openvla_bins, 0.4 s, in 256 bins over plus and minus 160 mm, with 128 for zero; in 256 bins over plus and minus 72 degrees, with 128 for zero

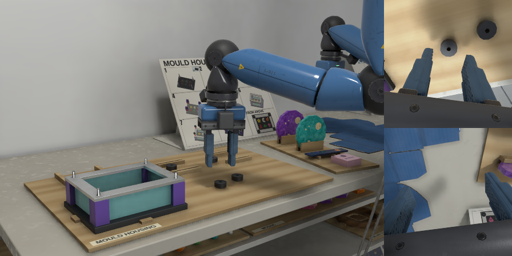R 443 -96 1414, -1 98 21, -77 13 -62, 94. L 62 70 959, -1 98 21, 99 -3 17, 41. Base. Camera 345, 1 -98 -21

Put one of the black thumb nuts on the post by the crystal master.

128 128 128 128 128 128 255 128 159 135 128 123 127 110 128 128 128
